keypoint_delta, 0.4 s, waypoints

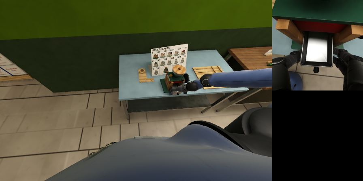R 401 838 545, -6 89 45, 99 0 14, 83, tips 0 -55 177, 15 51 178, -15 51 178. Base. Camera 892, 0 84 54, 100 1 0

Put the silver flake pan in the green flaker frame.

R500502500514500502485500498t500514499i500489499m500489499 B500500500
